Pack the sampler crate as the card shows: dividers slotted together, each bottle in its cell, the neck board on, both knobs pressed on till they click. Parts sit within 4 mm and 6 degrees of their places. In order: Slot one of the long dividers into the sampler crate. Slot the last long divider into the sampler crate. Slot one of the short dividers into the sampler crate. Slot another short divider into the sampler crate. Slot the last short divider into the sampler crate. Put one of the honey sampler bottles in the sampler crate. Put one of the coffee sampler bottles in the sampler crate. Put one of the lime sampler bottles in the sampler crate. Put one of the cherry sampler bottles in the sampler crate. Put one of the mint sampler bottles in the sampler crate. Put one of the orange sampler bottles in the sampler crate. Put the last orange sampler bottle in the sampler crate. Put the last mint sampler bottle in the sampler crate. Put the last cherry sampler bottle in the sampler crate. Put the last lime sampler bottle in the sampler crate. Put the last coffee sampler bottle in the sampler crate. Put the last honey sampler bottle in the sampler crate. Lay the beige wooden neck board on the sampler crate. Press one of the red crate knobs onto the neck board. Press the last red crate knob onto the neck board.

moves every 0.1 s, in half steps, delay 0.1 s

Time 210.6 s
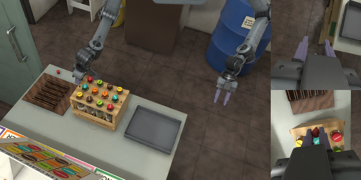C552 R442764466474596511537500593019e478715547 L628764439482582445405501532039e688693539

R500502500
hold
hold
R500510498
R500522496
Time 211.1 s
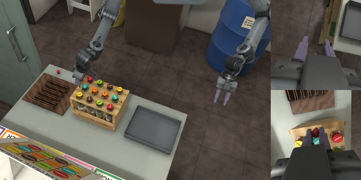C552 R442765466474596511537500593019e479715547 L628764439482582445405501532039e688693539

R500522498
R500518500
R500518500
R500518498
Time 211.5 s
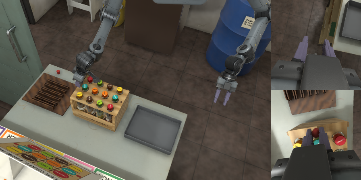C552 R442769466474596511537500593019e480716546 L628764439482582445405501532039e688693539

R500518500
R500518498
hold
R500508498
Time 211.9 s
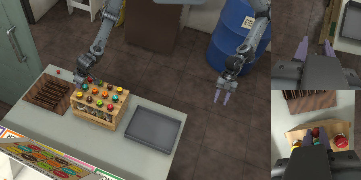C552 R442772466474596511537499593019e481716546 L628764439482582445405501532039e688693539

hold
hold
R500504498498500500509
R500502498
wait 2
